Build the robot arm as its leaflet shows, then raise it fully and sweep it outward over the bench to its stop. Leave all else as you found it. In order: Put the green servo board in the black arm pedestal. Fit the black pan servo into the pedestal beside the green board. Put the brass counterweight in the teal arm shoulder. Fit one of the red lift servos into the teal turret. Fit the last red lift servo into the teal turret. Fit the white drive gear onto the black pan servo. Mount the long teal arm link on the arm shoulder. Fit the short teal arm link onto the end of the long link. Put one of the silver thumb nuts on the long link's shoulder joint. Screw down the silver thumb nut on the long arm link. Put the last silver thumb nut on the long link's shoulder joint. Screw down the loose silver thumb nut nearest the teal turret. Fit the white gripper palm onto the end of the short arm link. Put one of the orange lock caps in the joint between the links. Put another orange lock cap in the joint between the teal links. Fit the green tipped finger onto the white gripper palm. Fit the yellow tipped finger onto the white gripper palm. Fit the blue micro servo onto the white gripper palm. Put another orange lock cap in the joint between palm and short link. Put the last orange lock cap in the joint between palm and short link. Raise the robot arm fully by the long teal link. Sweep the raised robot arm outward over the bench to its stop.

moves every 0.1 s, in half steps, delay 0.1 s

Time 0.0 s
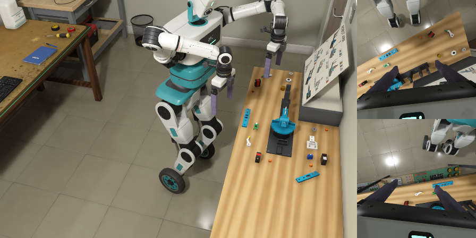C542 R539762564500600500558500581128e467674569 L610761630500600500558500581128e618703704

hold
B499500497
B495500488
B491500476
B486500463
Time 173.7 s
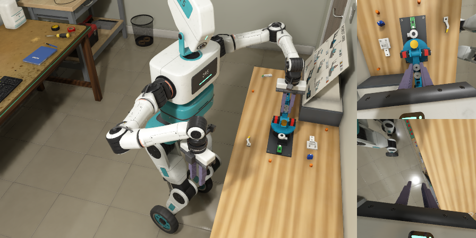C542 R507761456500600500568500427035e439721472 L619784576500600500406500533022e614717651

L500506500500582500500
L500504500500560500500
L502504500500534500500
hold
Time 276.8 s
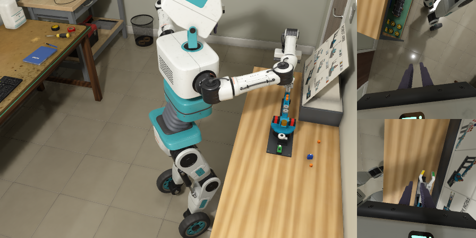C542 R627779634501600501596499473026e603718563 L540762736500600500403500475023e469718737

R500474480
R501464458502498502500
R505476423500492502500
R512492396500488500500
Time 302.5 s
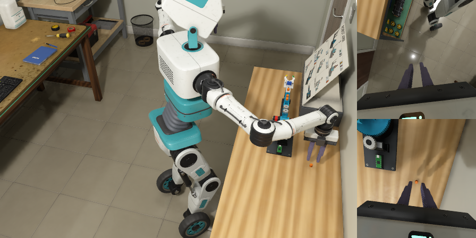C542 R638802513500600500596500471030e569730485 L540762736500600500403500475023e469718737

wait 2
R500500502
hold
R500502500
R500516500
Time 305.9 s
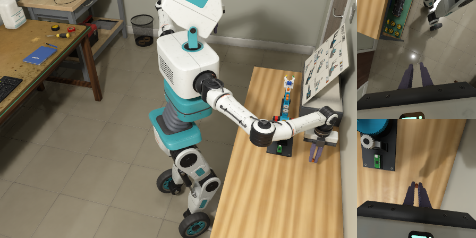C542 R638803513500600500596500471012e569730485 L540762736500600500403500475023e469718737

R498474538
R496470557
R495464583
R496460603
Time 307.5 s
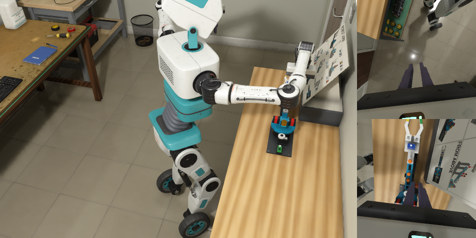C542 R633775598500600500596500472012e601722529 L540762736500600500403500475023e469718737

R497488599
R497498581
R498512555
R499524528500498500500
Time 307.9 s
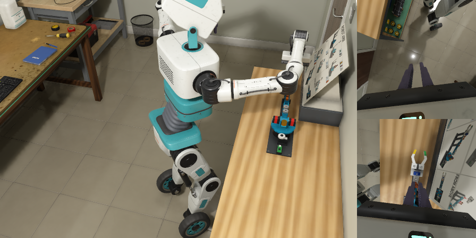C542 R632773618500600500596500472012e604720548 L540762736500600500403500475023e469718737

R499524510
R500516502502500500500
R500508500
hold
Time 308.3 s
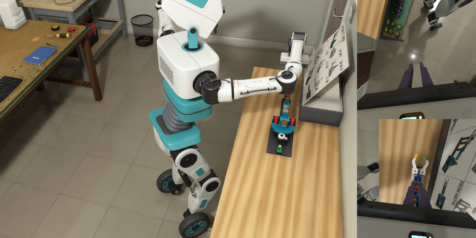C542 R632777620500600500596500473012e604722552 L540762736500600500403500475023e469718737

hold
hold
R500502500
R502504500
R502508500
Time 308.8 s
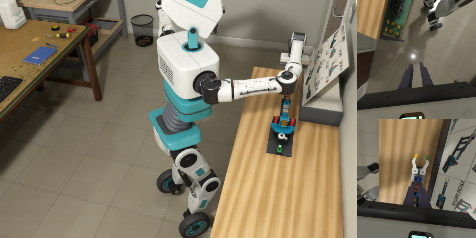C542 R632778620500600500596500473012e604722551 L540762736500600500403500475023e469718737

R500512500
R500512498
R502510498
hold
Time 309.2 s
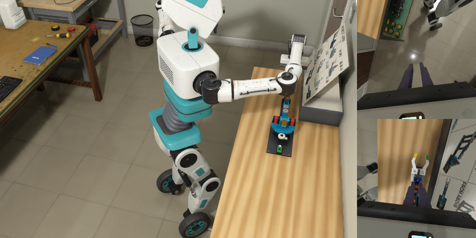C542 R632780620500600500596500473012e604723551 L540762736500600500403500475023e469718737

hold
hold
R500502502
R500504502
R500508502
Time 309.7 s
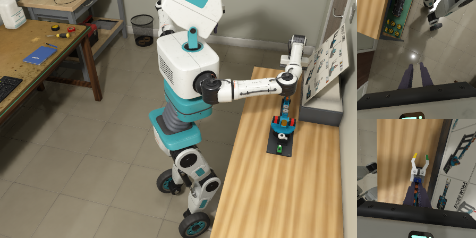C542 R632781620500600500596500473012e604723551 L540762736500600500403500475023e469718737

R500510502
R500514502
R500516502
R500516502500500500500
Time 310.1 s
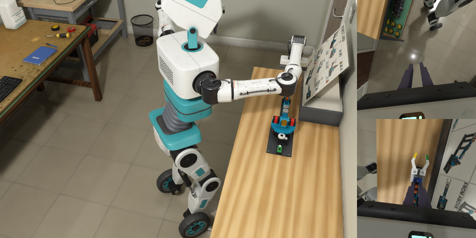C542 R632781620500600500596500472012e604724551 L540761736500600500403500475023e469718737

hold
hold
R502508502
R502502502
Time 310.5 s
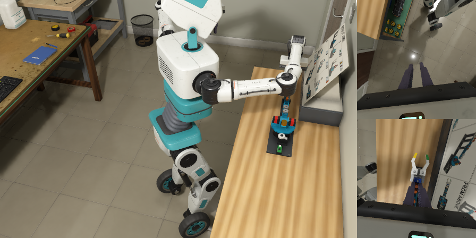C542 R632781620501600500596499472012e604724551 L540762736500600500403500475023e469718737

R502500502
R502498502
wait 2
R500498502500500500534
hold
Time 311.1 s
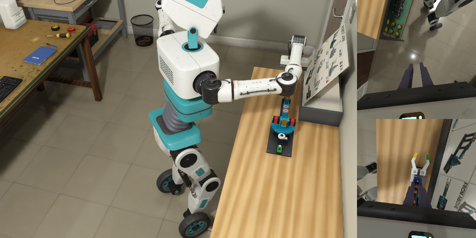C542 R632781620500600500596500472012e604724551 L540762736500600500403500475023e469718737

hold
hold
hold
hold
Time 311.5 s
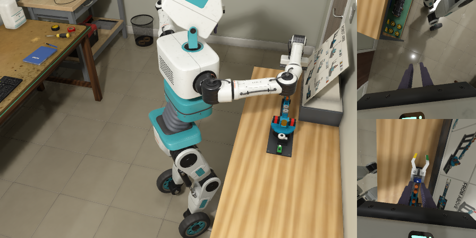C542 R632781620500600500596500472040e604723551 L540762736500600500403500475023e469718737

hold
hold
R500494500
R500482500
R497478488494500501500
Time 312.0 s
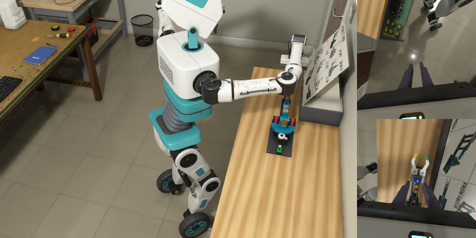C542 R632780620500600500596500472046e604723551 L540762736500600500403500475023e469718737

R488482463484500504500
R481492438475500507500e498472496
R477502418465502510500e493458493
R474514410463502512500e493458495
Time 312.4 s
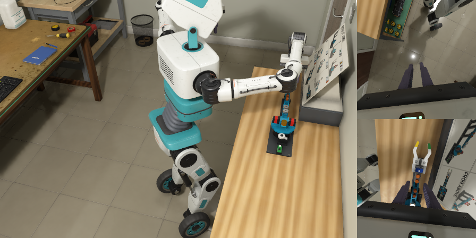C542 R629777611497599486596499472046e604719551 L540761736500600500403500475023e469718737

R470526411465502512500e493464491
R475538426475500509500e495476489
R487548453
R493548475
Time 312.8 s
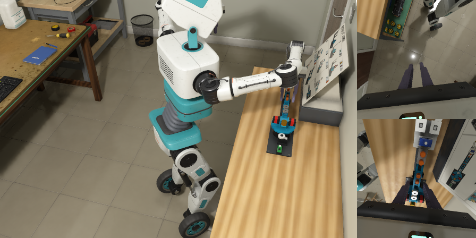C542 R624784593490593465596500472046e602712549 L540762736500600500403500475023e469718737

R496540484
R499528488
R499516492
R498508496
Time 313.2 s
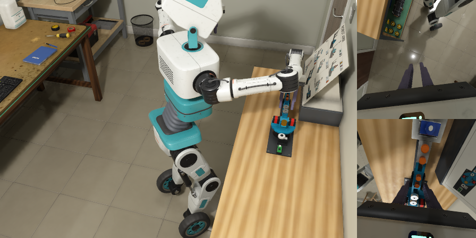C542 R623791590490593465596500472046e603715545 L540762736500600500403500475023e469718737

hold
hold
hold
R500500502498500500460
R500500502498500500460
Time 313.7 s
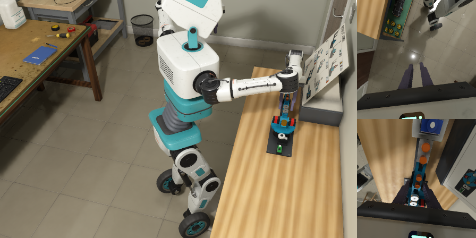C542 R623792590490593465596500472046e603715545 L540762736500600500403500475023e469718737

R500500500500500500460
hold
hold
R500500500500500500469
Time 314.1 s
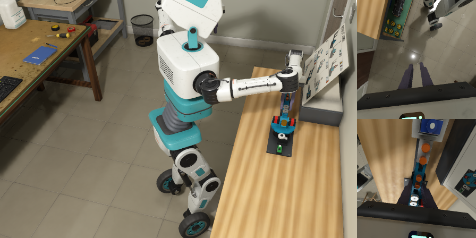C542 R623792590490593464596500472026e603715545 L540762736500600500403500475023e469718737

hold
hold
R502496500504500498500
R500490500512500497500
R500482500521500494500
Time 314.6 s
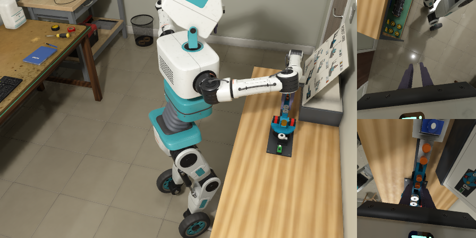C542 R623792590490593466596500472025e603715544 L540762736500600500403500475023e469718737

R500474500531500490500
R500470498535500488500
R502470496537500488500
R501470494537500488500
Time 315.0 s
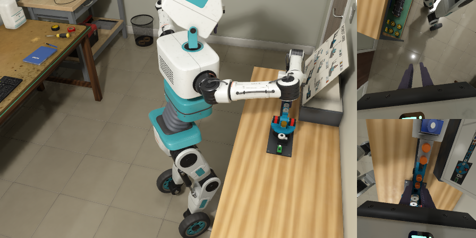C542 R623786590496599487596500472025e600713530 L540762736500600500403500475023e469718737

R499470492537500488500
R497470490537500488500
R497470488537500488500
R496472486535500488500
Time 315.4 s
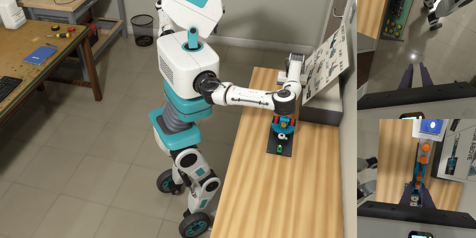C542 R623780588505599514596500471025e593716511 L540762736500600500403500475023e469718737

R494472485535500490500
R494476485531500490500
R495482489521500494500
R497490492512500497500
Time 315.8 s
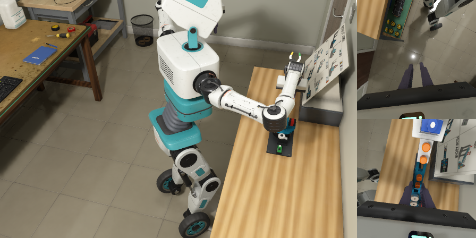C542 R622774585512592538596500471025e581721495 L540762736500600500403500475023e469718737

hold
hold
hold
R494496499502492500500
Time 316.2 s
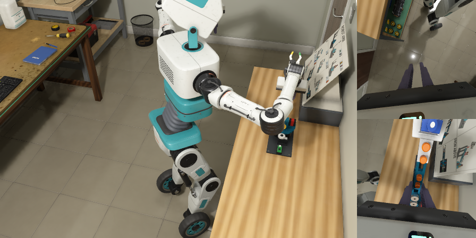C542 R622774585512591540596500471025e578722492 L540762736500600500403500475023e469718737

R488498501502482500500
R482498502502472500500
R478498501502466500500
R476498499502462500500
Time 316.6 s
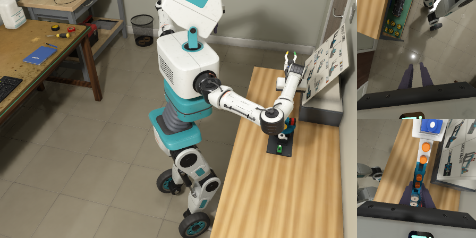C542 R619774586506591541599500486025e578722493 L540762736500600500403500475023e469718737

R473498497502460500500
R473498495502460500500e500492502
R475498495502462500500e500494500
R477498493502462500500
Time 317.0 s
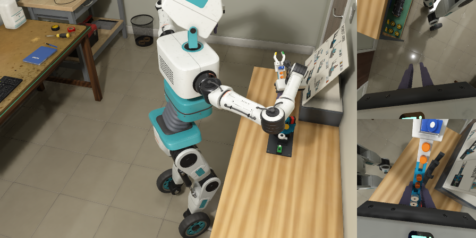C542 R613774586494591541599500514025e579722493 L540762736500600500403500475023e469718737

R477498491502462500500
R477500489500460500500
R478500486500460500500
R480500486500462500500
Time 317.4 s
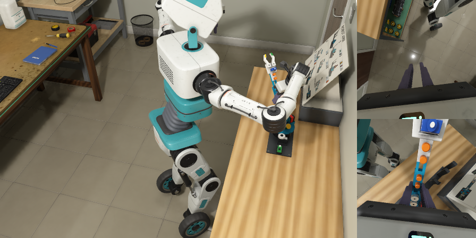C542 R608774584483591538591500541025e580722495 L540762736500600500403500475023e469718737

R480500484500462500500
R482500482500460500500
R482500482500460500500
R484500480500462500500
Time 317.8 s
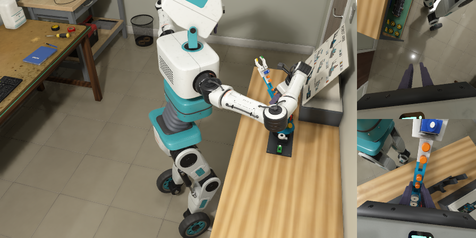C542 R603774581473591532576500565025e582722496 L540762736500600500403500475023e469718737

R488500479500462500500
R492500483500470500500
R497500488500480500500
R501500492
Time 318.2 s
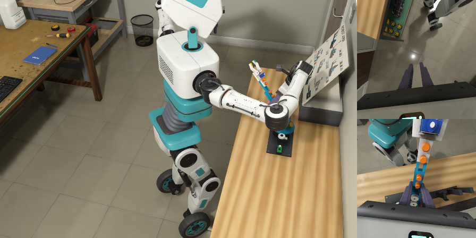C542 R600774578466591525559500580025e584722498 L540762736500600500403500475023e469718737

R501500494500494500500
hold
hold
R501500494500494500531
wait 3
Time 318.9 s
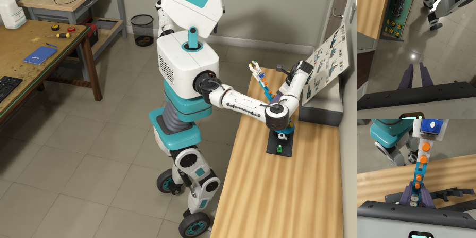C542 R600774578466591524558500581033e584722498 L540762736500600500403500475023e469718737

hold
R500500502
R502494500e500490502
R507482495
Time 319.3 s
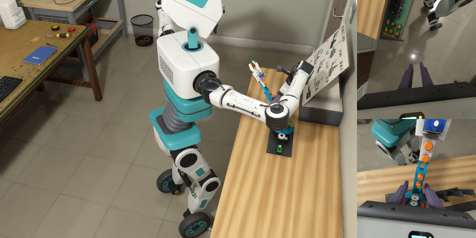C542 R600774577465591524557500582056e584722498 L540762736500600500403500475023e469718737

R513466490
R517454486
R525450471493500491500
R536450448483500474500
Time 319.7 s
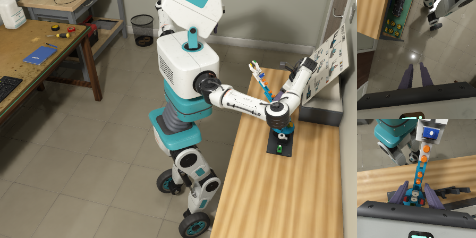C542 R603767575465591524557500582056e584720499 L540762736500600500403500475023e469718737

R540460431476500465500
R536476429474500463500
R530488442476500468500
R520494462481500476500
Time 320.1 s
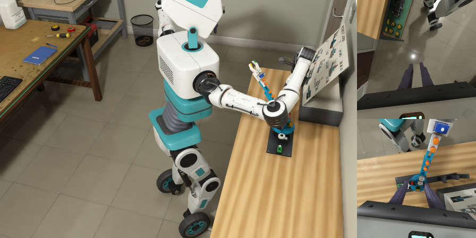C542 R611759562488599510557499582056e581717496 L540762736500600500403500475023e469718737

R512498479488500485500
R505500491493500493500
R502500498498500498500
hold
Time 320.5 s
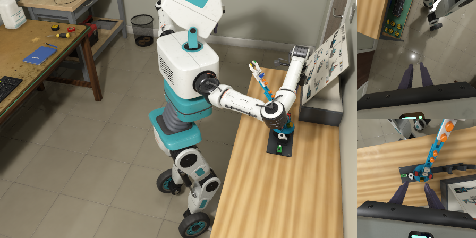C542 R614758557500600500557500582056e580717495 L540762736500600500403500475023e469718737

hold
hold
hold
hold
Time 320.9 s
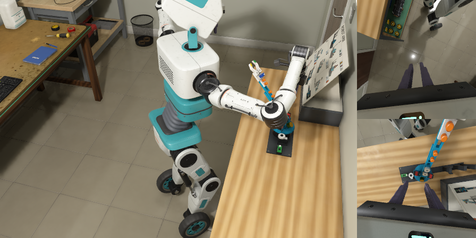C542 R614758557500600500557500582056e580717495 L540762736500600500403500475023e469718737

hold
hold
hold
hold
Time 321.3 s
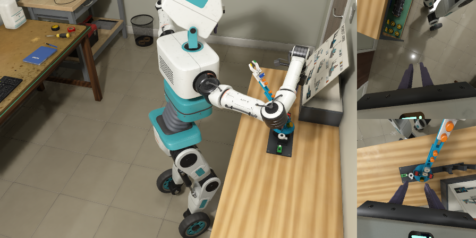C542 R614758557500600500557500582056e580717495 L540762736500600500403500475023e469718737

done
